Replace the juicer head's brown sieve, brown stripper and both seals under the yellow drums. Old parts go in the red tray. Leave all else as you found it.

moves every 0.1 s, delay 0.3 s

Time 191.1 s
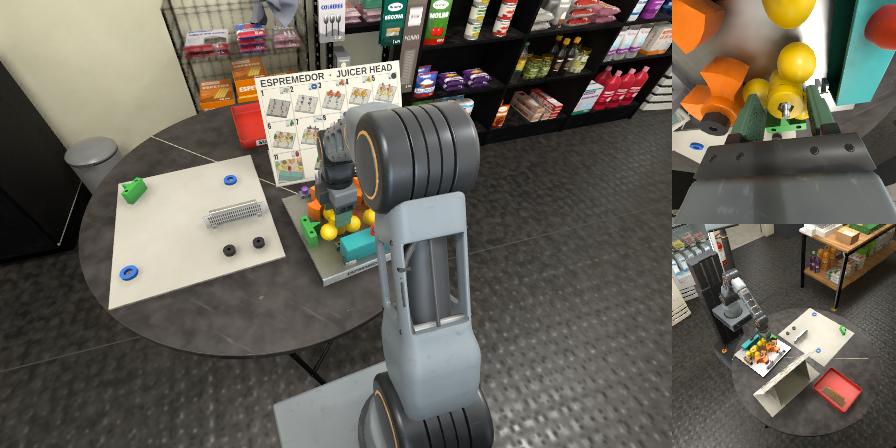C549 R505643386501600499540499408053e522546316 E480549

hold
hold
hold
R500500500500500500460
R500500500500500500460
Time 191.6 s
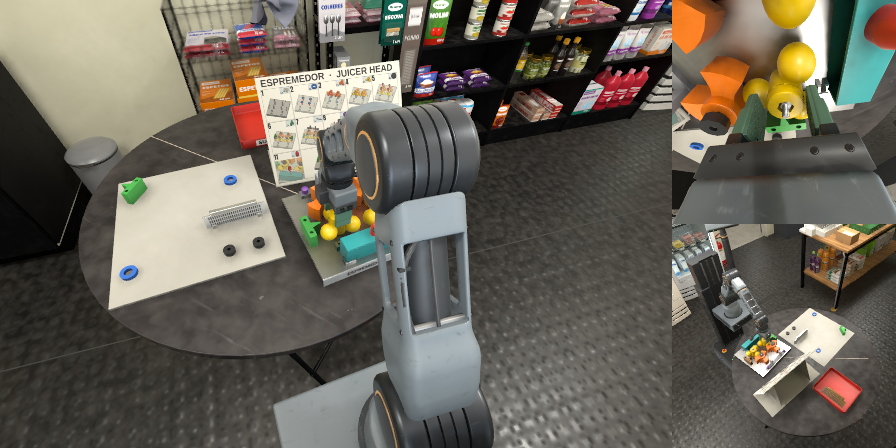C549 R504643386501600499540499408050e522546316 E480549

R500500500501500500460
R500500501501500500490
R500500501500500500490
R500500501500500500490
hold
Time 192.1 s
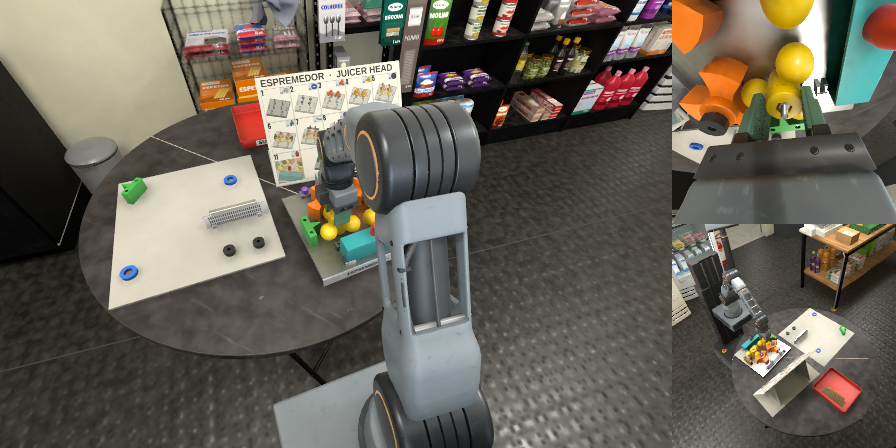C549 R505643386501600499540499408040e522546316 E480549

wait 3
R500499501
R500497501
hold
R500496501
R500497501
R500496501
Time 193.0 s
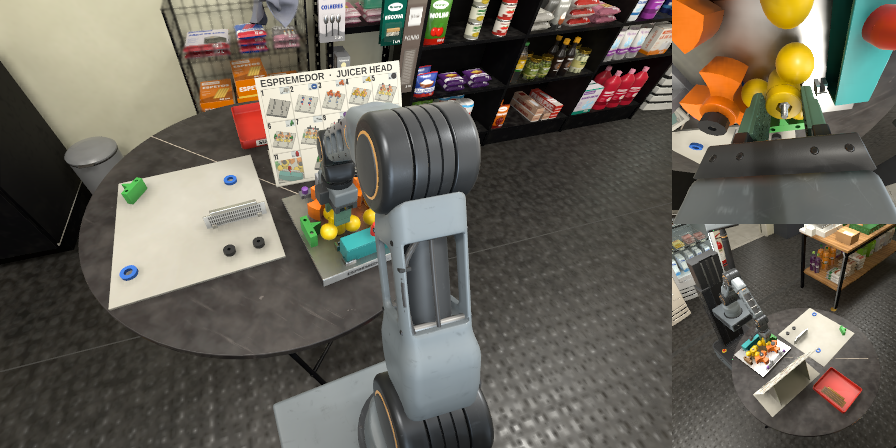C549 R505642386501600499540499408040e522546316 E480549

hold
hold
hold
R500496501
R500493501
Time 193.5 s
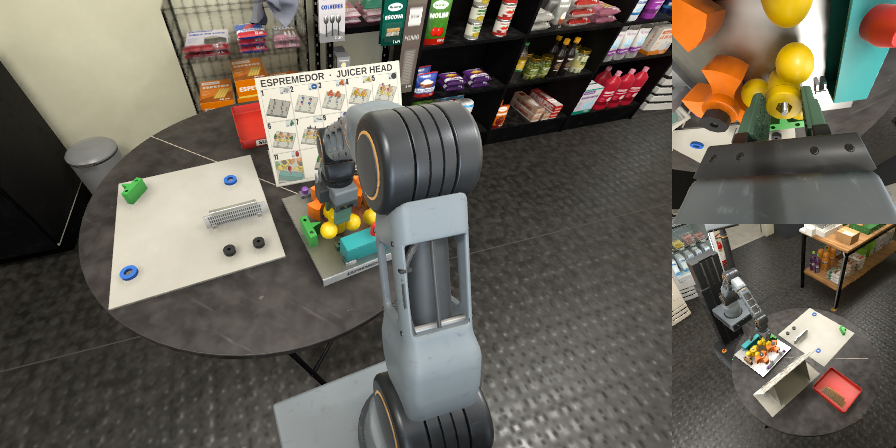C549 R505641386501600499540499408040e522545316 E480549

R500489501
R500487501
R500486500
R500486500
R500486500
R500486500
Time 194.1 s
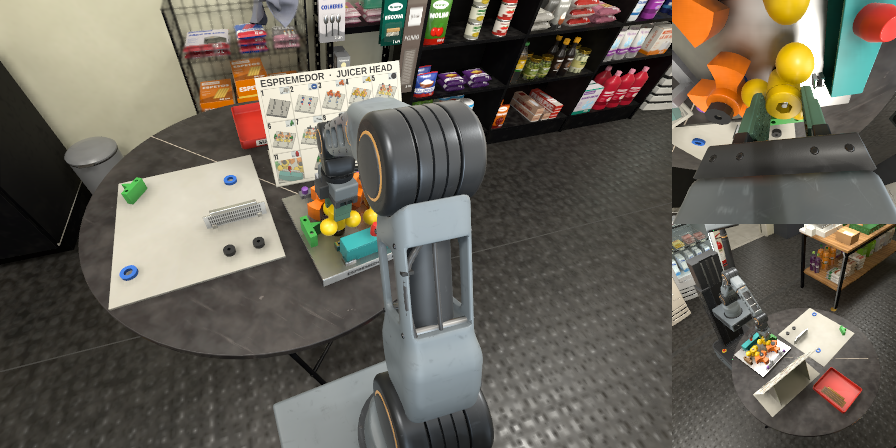C549 R505638386501600499540499408040e522544314 E480549

R500486501
R501486501
R500486500
R500486499
R500487500
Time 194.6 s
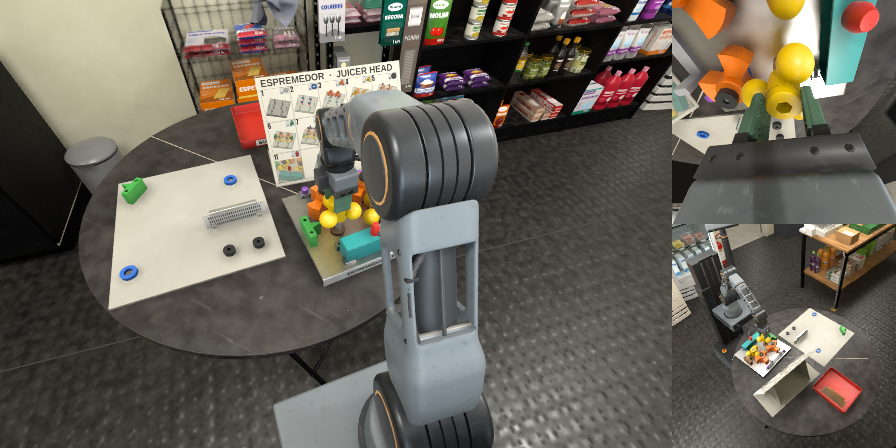C549 R505631386501600499540499408040e523543311 E480549

R500489500
R500492500
R500494500
R501496500
R501497500
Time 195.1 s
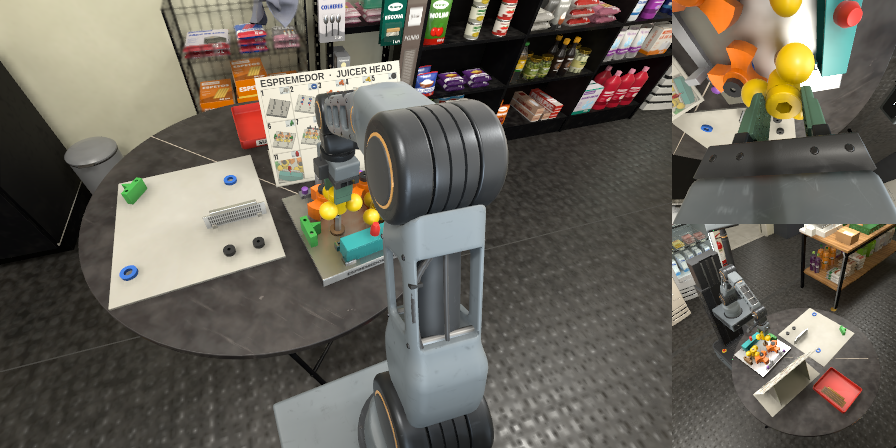C549 R505624386501600500540499408040e524541309 E480549

hold
hold
hold
R498493498
R494486495
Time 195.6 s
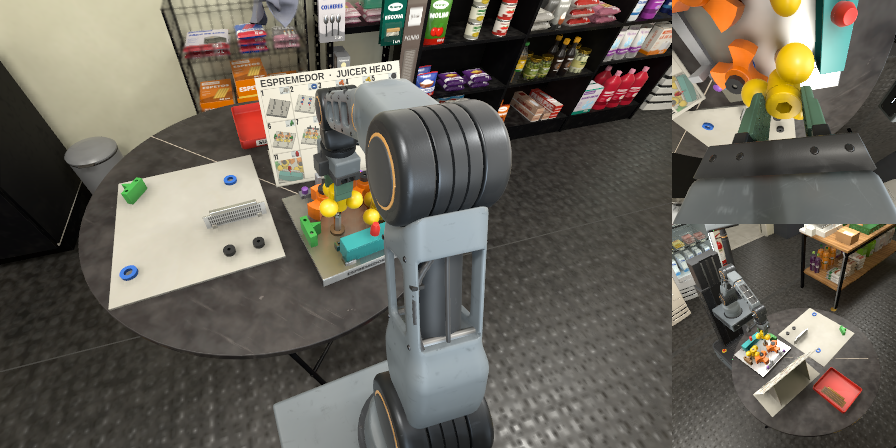C549 R505622386501600500540499408040e524541308 E480549

R485484489
R477488484
R472494480
R470499477
R469501477
R469501477
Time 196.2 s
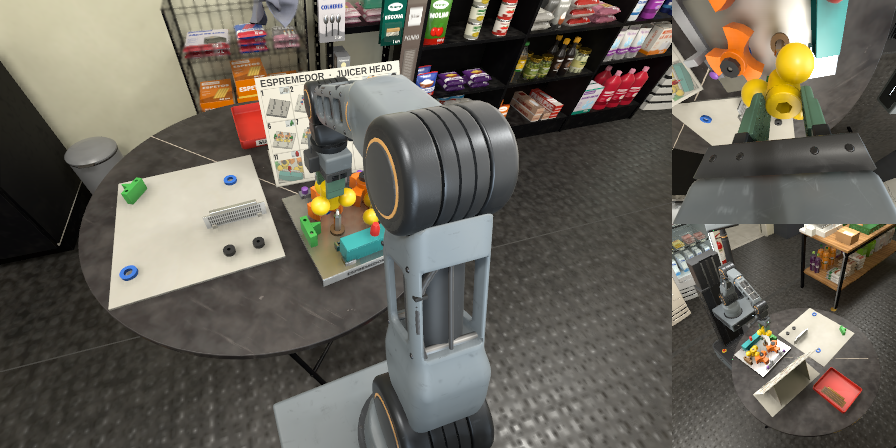C549 R499617382501600500540499408040e523539304 E480549

R470499477
R471499477
R470500477
R469502476
R469503475
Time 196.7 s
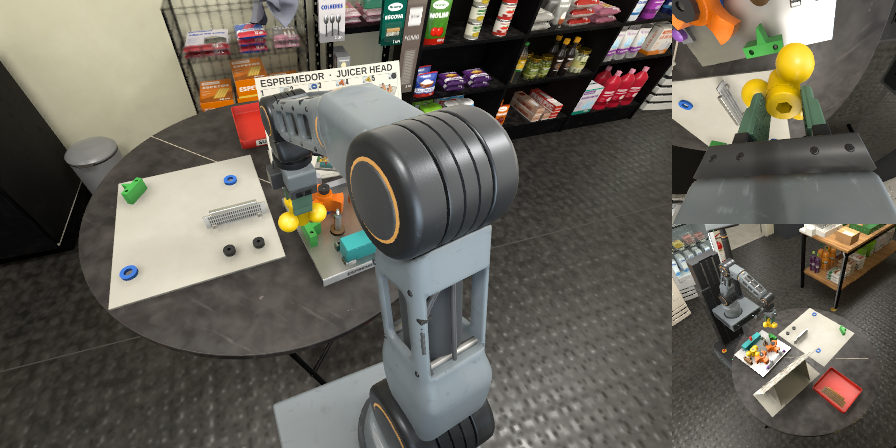C549 R483617370501600500540499408040e520538298 E480549

R468503475
R467501476
R466500477
R467501477
R470504477
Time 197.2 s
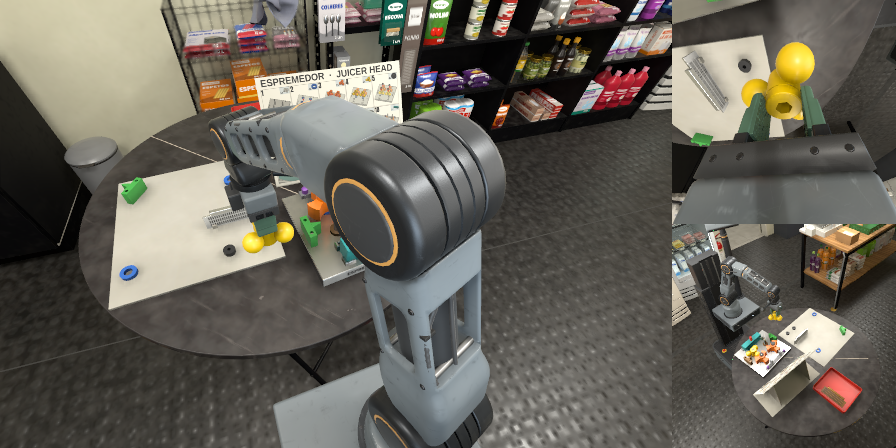C549 R466618357501600500540499408040e516537295 E480549

R473509479
R475515482
R477522485
R480528487
R484532490
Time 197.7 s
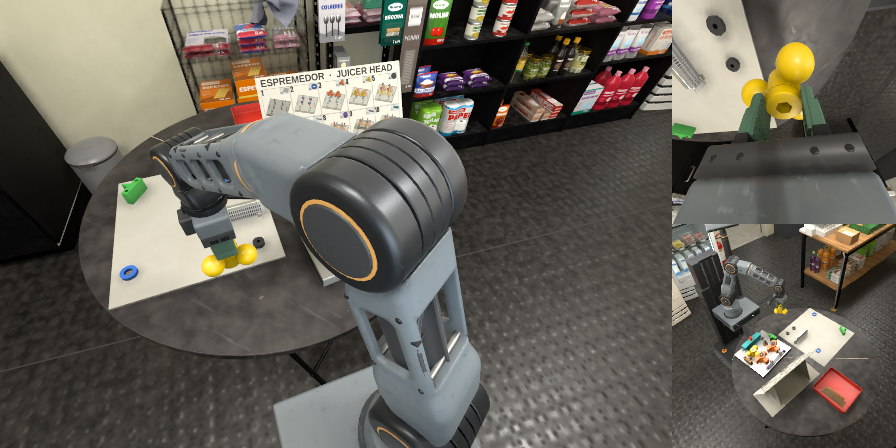C549 R450620345501600500540499408040e510539294 E480549

R488533492
R494532496
R498528498
R500522499
R501516499
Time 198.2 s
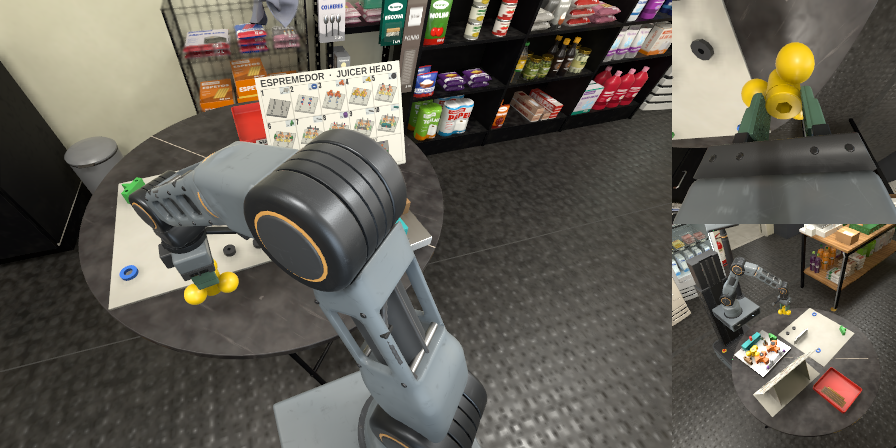C549 R440635339501600500540499408040e501543297 E480549

R501510499
R501506500
hold
hold
hold
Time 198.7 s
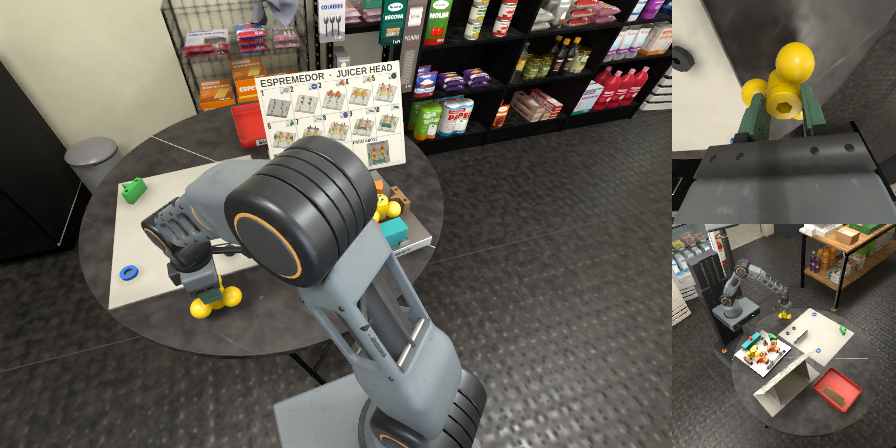C549 R439647338501600500540499408040e496546299 E480549

hold
R500500499
R500501499
R499502499
R499503500
R500503500
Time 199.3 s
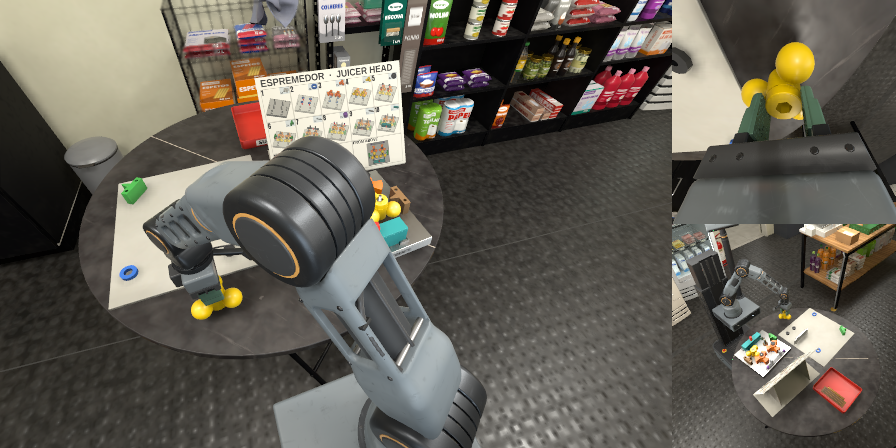C549 R439647338501600500540499408040e496546299 E480549

R500503500
R500503500
R500503500
R500503500
R500503500
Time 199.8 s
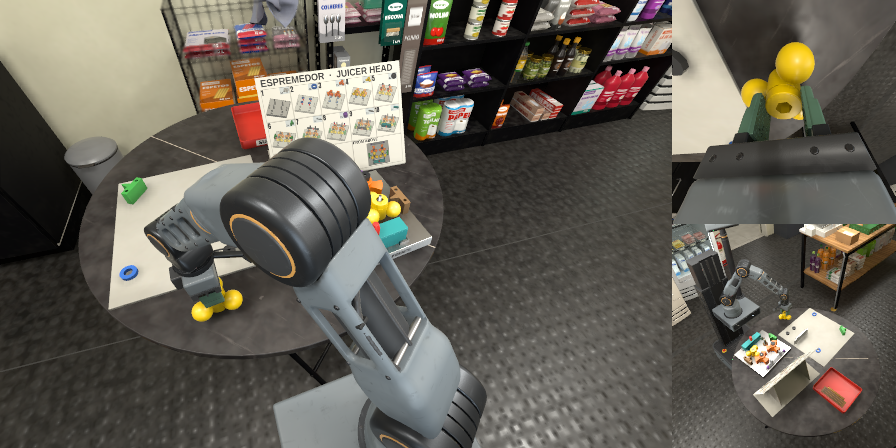C549 R439649338501600500540499408040e495547300 E480549

hold
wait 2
R501500500
hold
R501501500
hold
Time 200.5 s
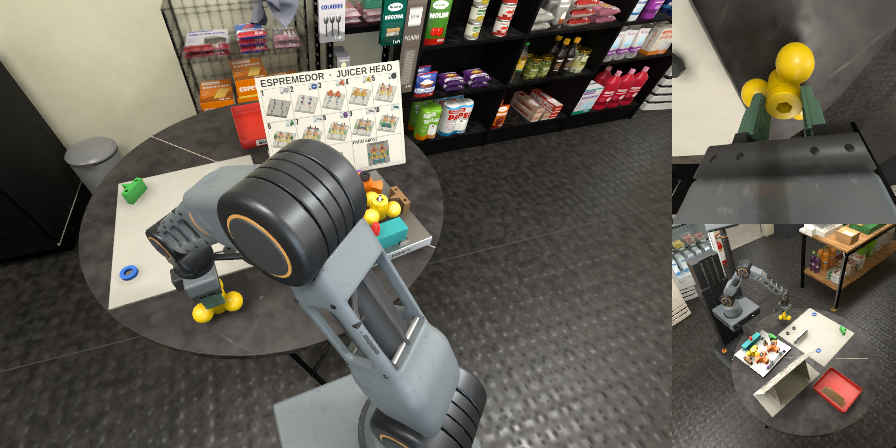C549 R439651338501600500540499408040e495547300 E480549

R501501500
hold
hold
hold
R499500500
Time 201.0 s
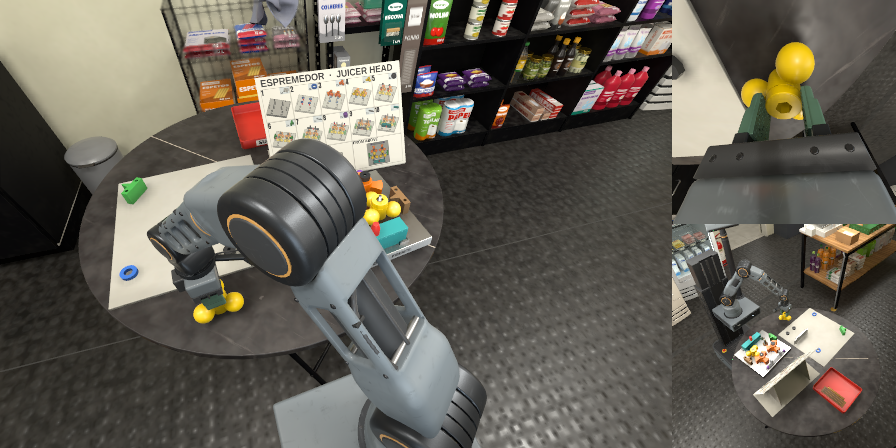C549 R439651338501600500540499408040e495548300 E480549

R499502500
R500502501
R500502501
hold
R500500500
hold
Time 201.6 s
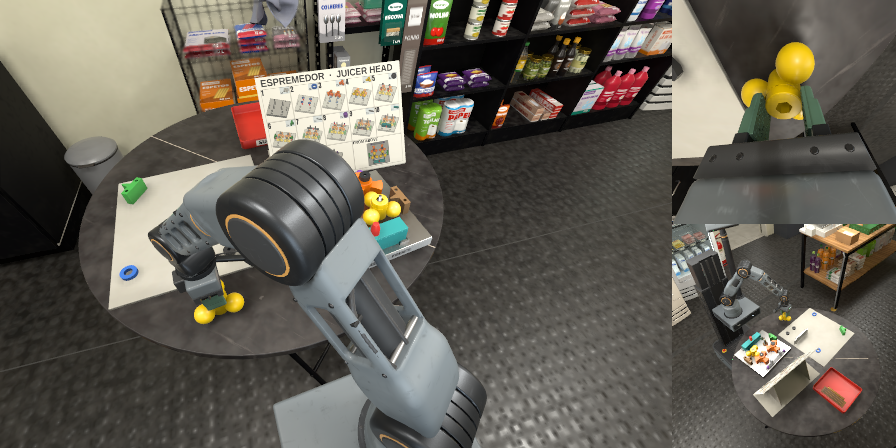C549 R439652338501600500540499408040e494548301 E480549

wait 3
R500501499
hold
R501500500
hold
hold
R500500500500500500516
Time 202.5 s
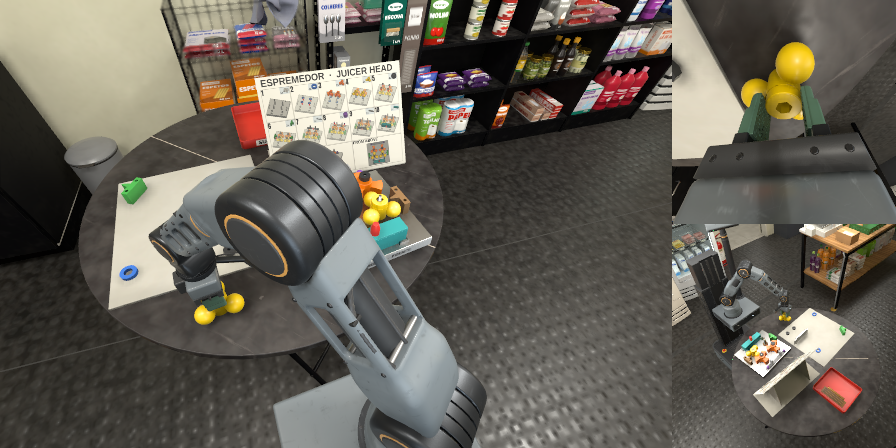C549 R439653338501600500540499408040e494548301 E480549

hold
hold
hold
hold
hold
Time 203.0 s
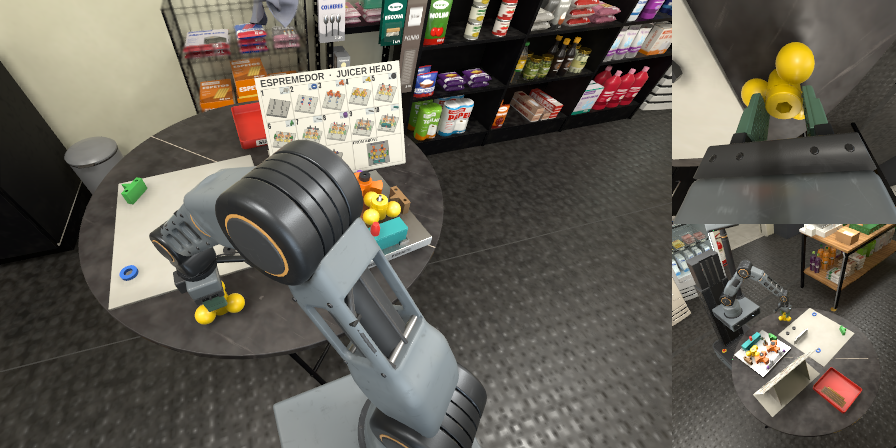C549 R439653338501600500540499408047e494548301 E480549

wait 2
R500491500
R500481501
R502469502
R506462504
R514461509
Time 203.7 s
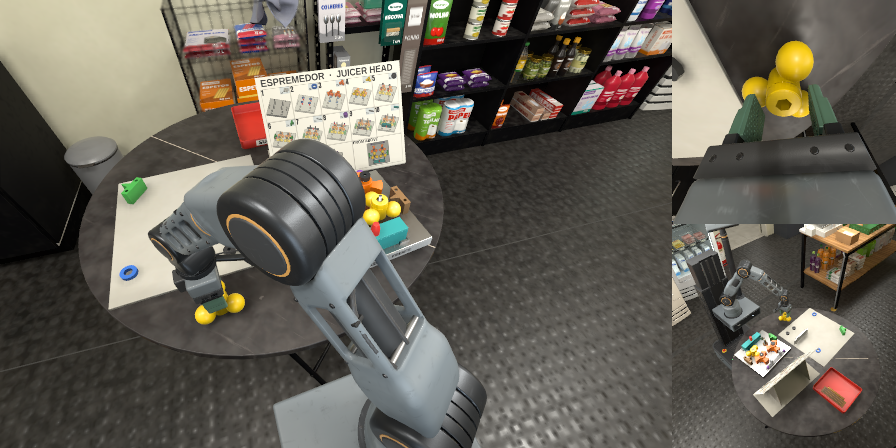C549 R439651338501600499540499408056e494548301 E480549

R522465514
R528468518
R531470519
R533478521
R534486523
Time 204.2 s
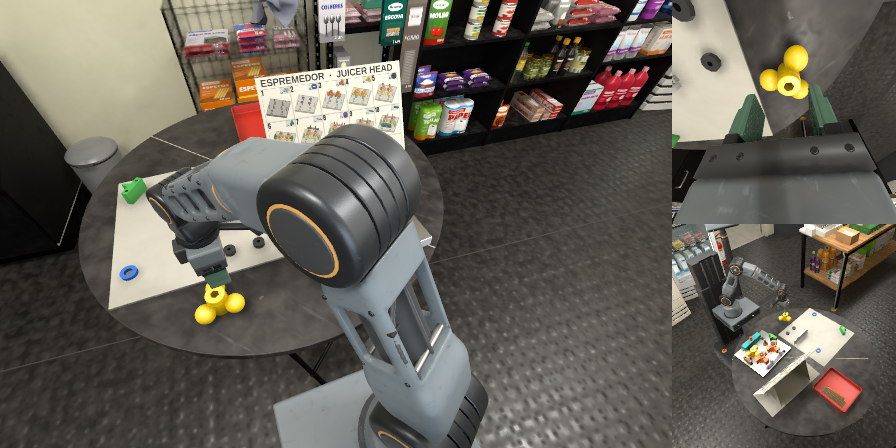C549 R446632343501600500540499408056e504542296 E480549

R536492524
R538496525
R540500526
R540501527
R539501527
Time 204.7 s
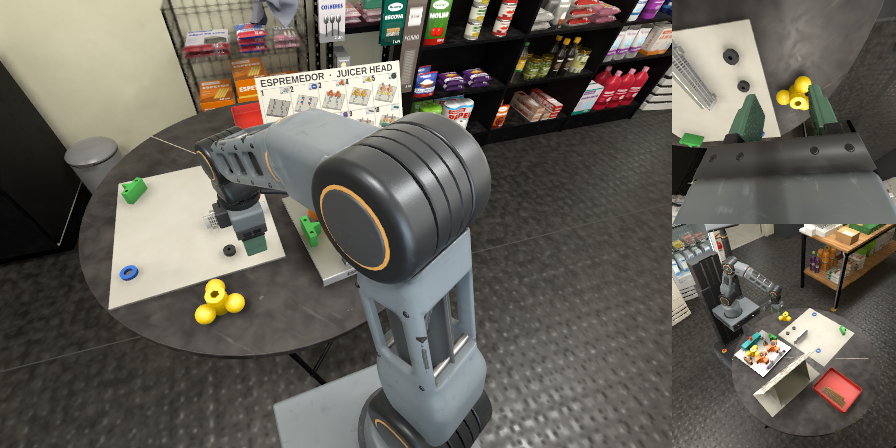C549 R465623354501600499540499408056e514538295 E480549

R538501527
R538500527
R538499526
R537500526
R536501525
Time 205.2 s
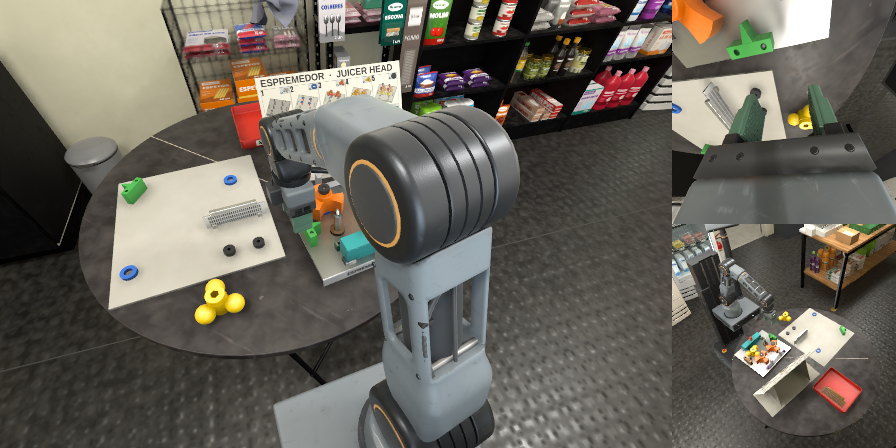C549 R486623368501600499540499408056e520538298 E480549

R538500526
R540499526
R539500526
R537501525
R534503524
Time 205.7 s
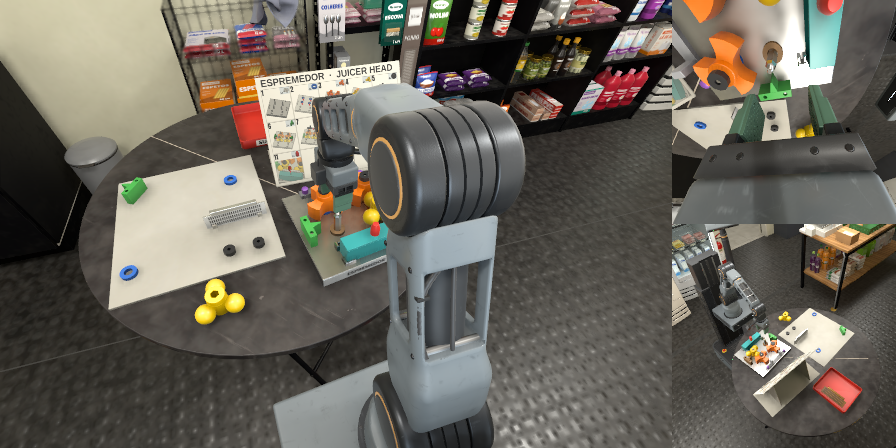C549 R506623382501600499540499408056e524539305 E480549

R531507523
R525514518
R520519512
R515519507
R511515505
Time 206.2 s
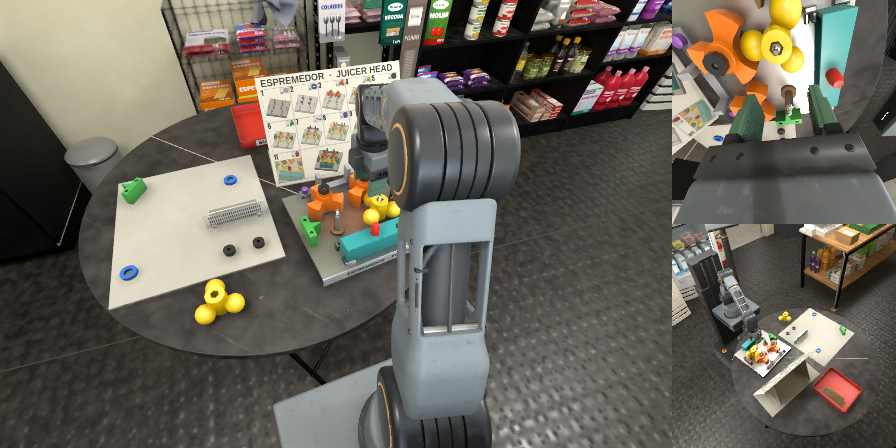C549 R524625394501600499540499408056e529544314 E480549

R507511504
R504506503
R502503501
hold
R500500500
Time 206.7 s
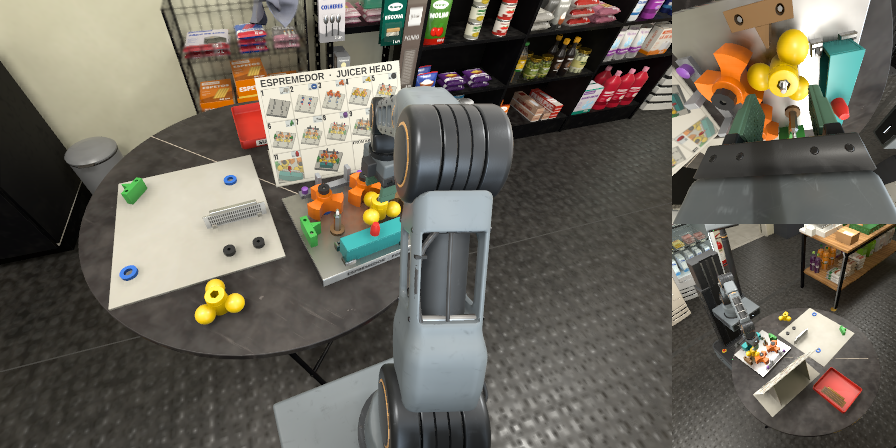C549 R530633397501600499540499408056e531547320 E480549

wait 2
R500502500
R500504500500500500503
R500506500
R500507500
R500508500
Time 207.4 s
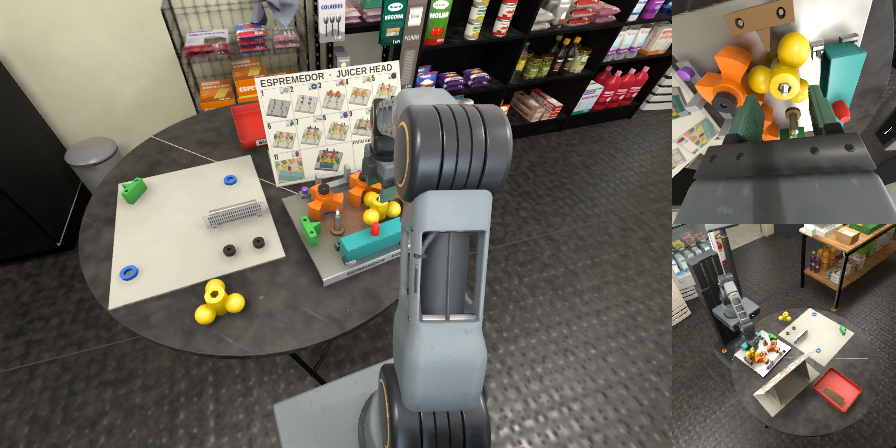C549 R531634398501600500540499408056e531548320 E480549

R500509500500500500496
R500509500
R500509500500500500492
R500508500
R500508500
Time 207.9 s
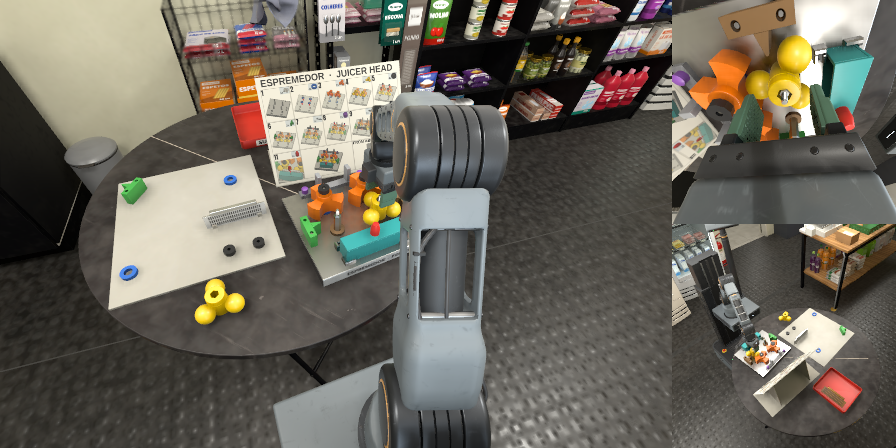C549 R531638398501600499540499408059e531549322 E480549

R500506500
R500505500
hold
hold
hold
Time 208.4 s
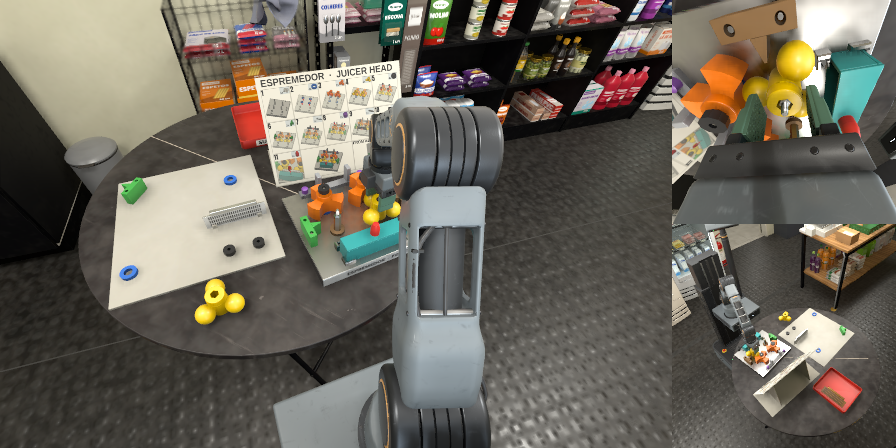C549 R531642398501600499540499408051e531550323 E480549

R500500500500500500460
R500500500500500500460
R500500500500500500460
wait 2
R500500500500500500460
R500500500501500500490
R500500500501500501490
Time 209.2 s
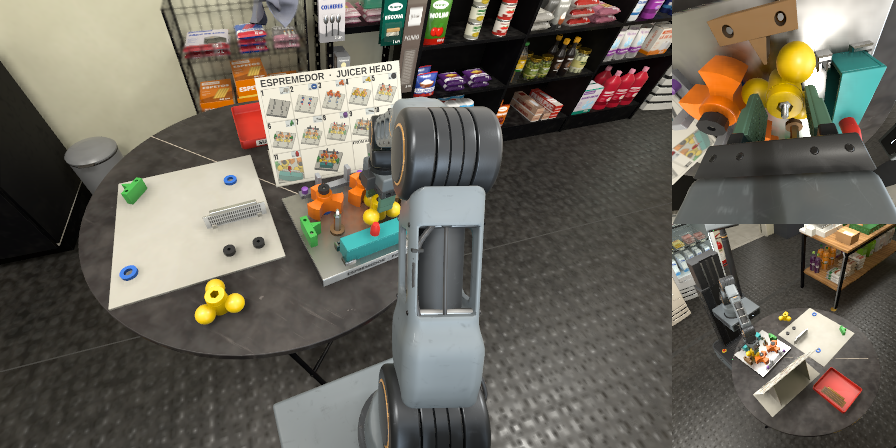C549 R531643398501600499540499408044e531550324 E480549

R500500500500500501490
hold
hold
hold
hold
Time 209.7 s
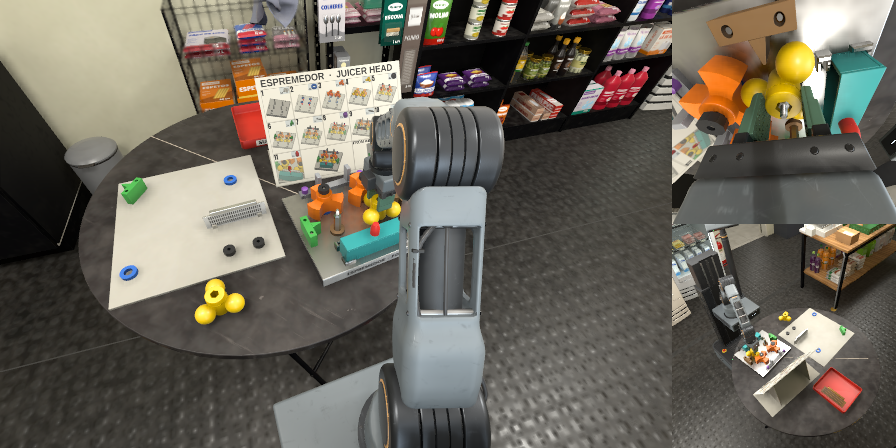C549 R531643398500600500540500408040e532550323 E480549

R500498501
R500497501
R500497501
R501497501
R501496501
R501496501
hold
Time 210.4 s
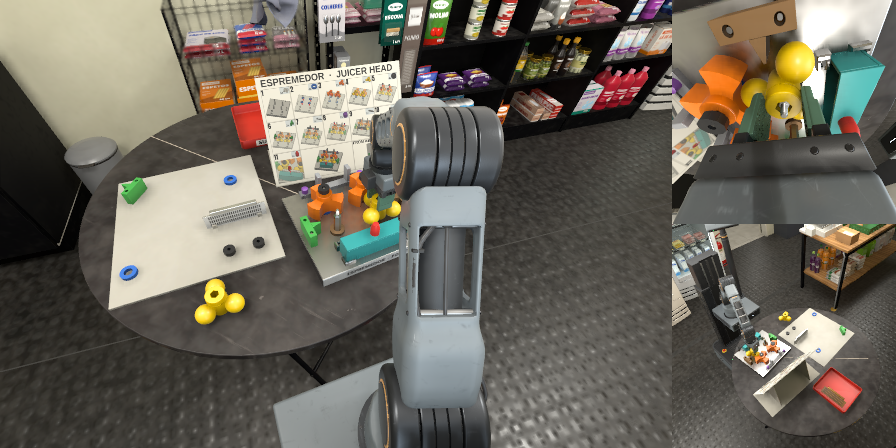C549 R531642398500600499540499408040e532550323 E480549

hold
R501495501
R501492501
R501489501
R501488501
R501486501
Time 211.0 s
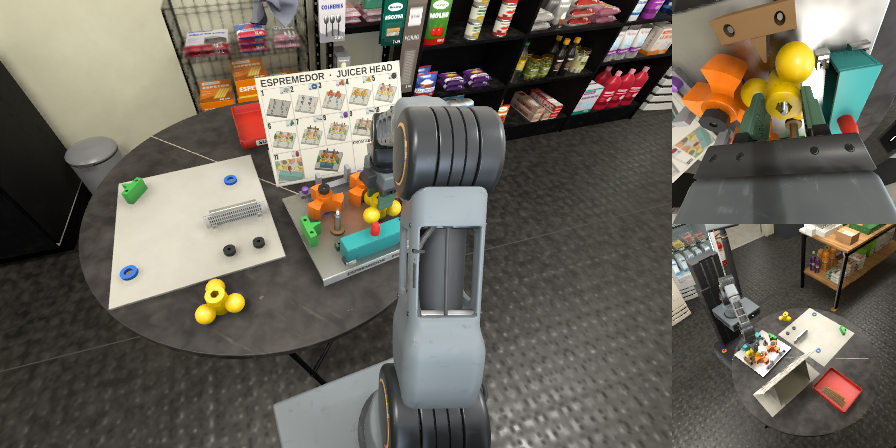C549 R531641398500600499540499408040e532549323 E480549

R502485501
R502485502
R501485502
R501485502
R501484502
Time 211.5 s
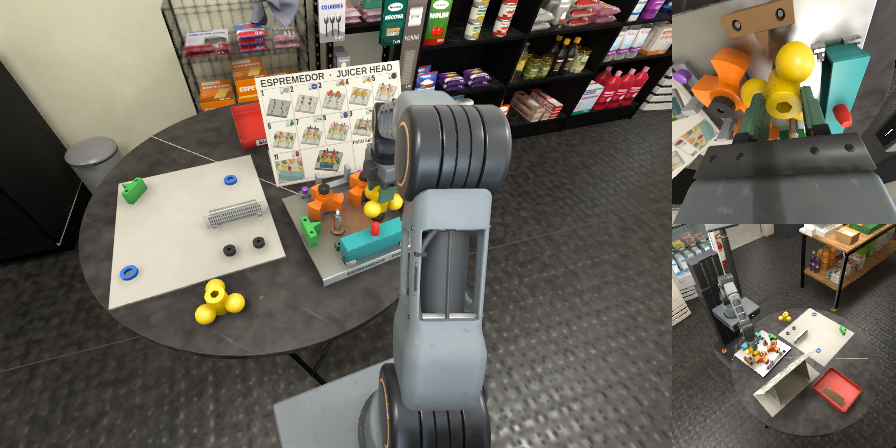C549 R531635398500600499540499408040e532548321 E480549

R501485501
R500487499
R500487499
R500489500
R500491500
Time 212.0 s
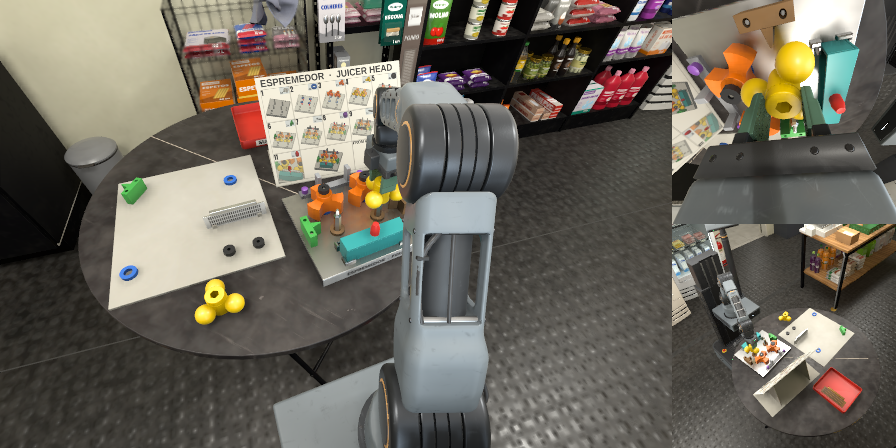C549 R531628398500600500540500408040e532546318 E480549

R500493500
R500495500
hold
hold
R500499500
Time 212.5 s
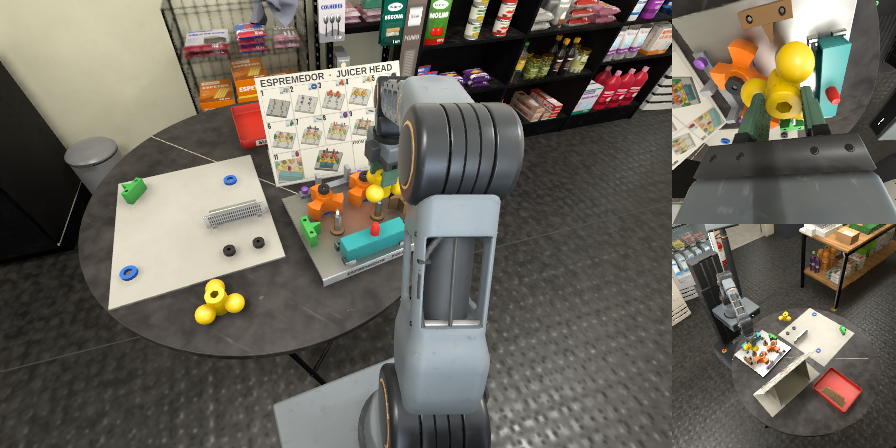C549 R531623398500600500540500408040e532545317 E480549

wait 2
R498493498
R494487495
R486484489
R478487483
R472493479
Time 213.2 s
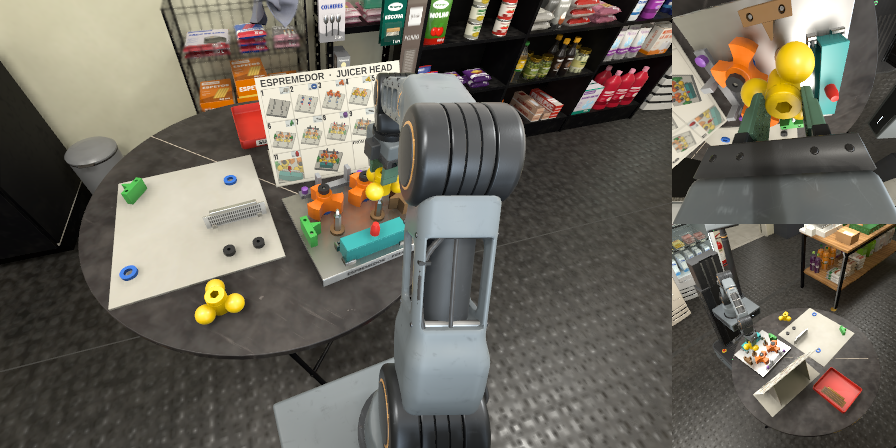C549 R531621397500600500540500408040e532545316 E480549

R470499477
R469501476
R468501475
R468500475
R468500475
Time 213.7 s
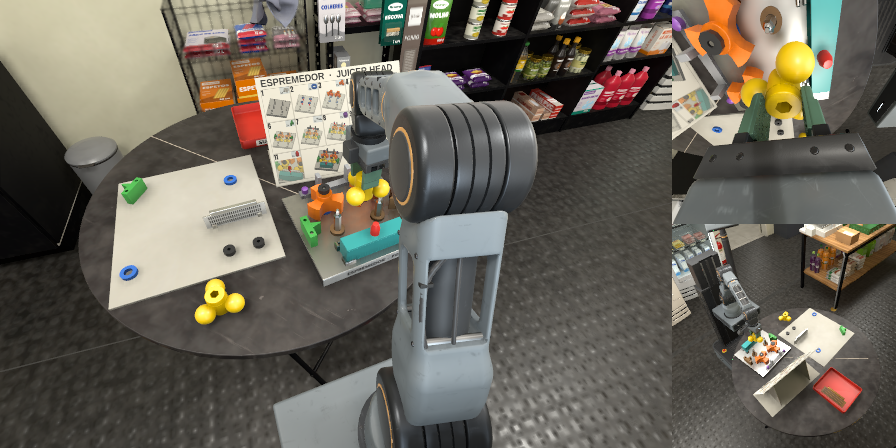C549 R518617388500600500540500408040e528541308 E480549

R468500476
R467501477
R466501476
R465501473
R466501472
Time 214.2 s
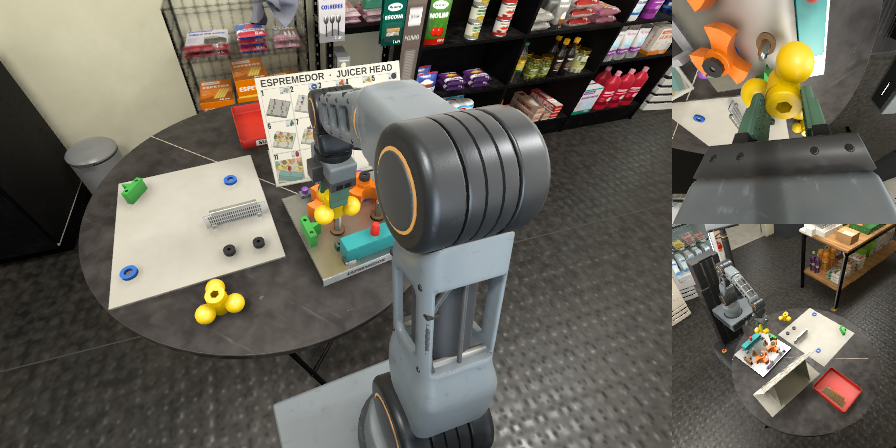C549 R501617375500600500540500408040e525537299 E480549

R468502472
R471502473
R473503474
R476510477
R479518480
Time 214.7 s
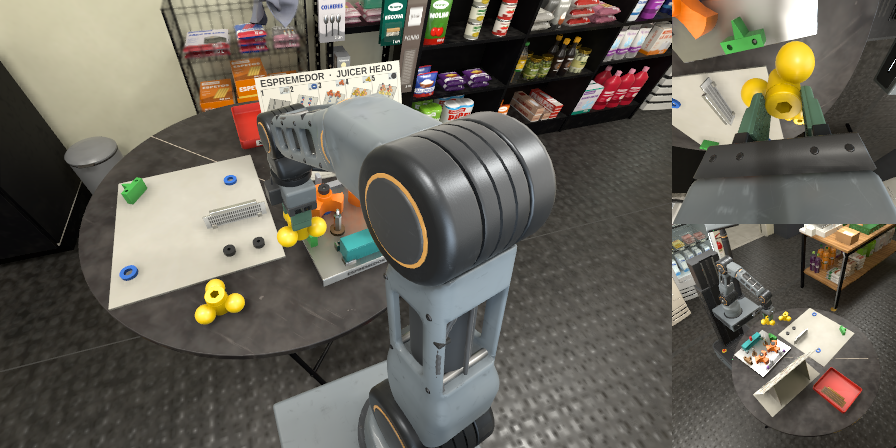C549 R483619361501600500540500408040e522536292 E480549

R482526484
R485531487
R490536492
R494537496
R497533499500500500500
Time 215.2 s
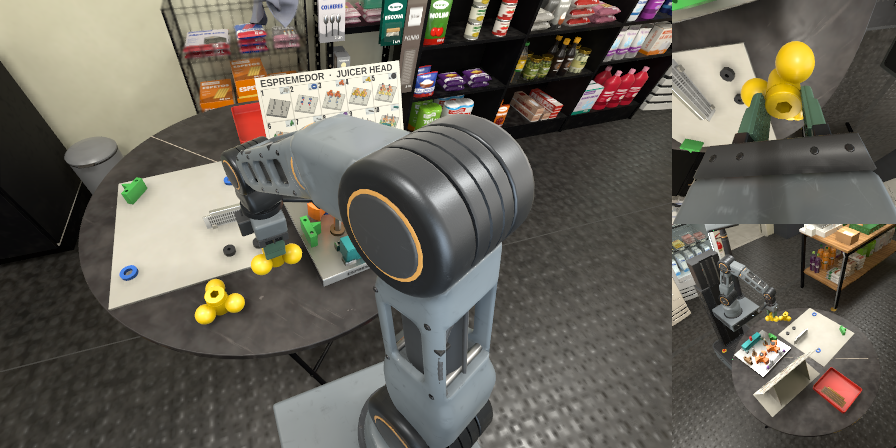C549 R471628350500600500540500408040e519536291 E480549

R499528499
R500521499
R501516499
R501510500
R501506500
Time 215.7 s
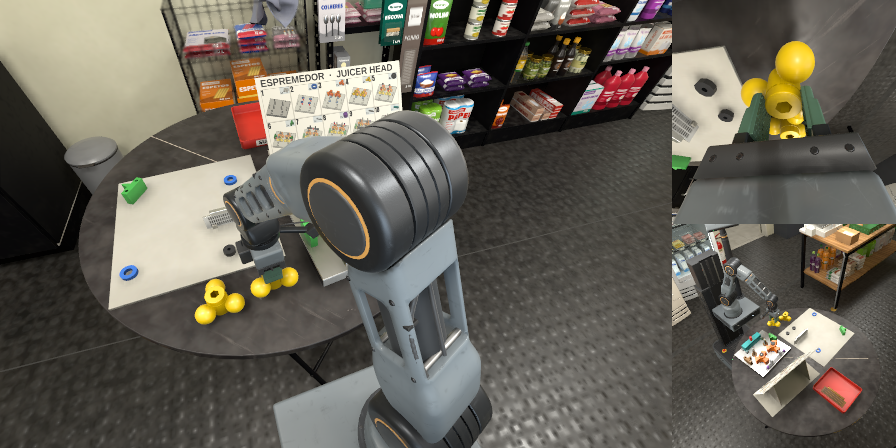C549 R469645348501600500540500408040e512539298 E480549

R500502500
hold
hold
hold
R500500501
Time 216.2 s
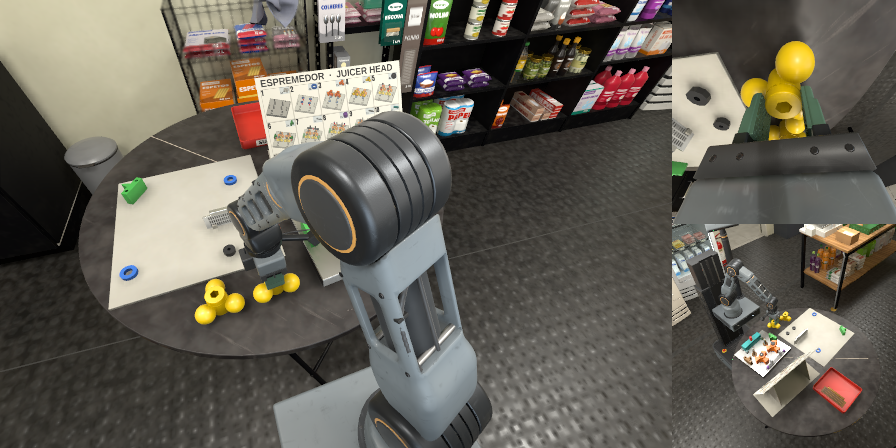C549 R469649348500600500540500408040e510541301 E480549

R500501501
R500503501
R500504500
R501504500
R501504500
R500504500
R500504500
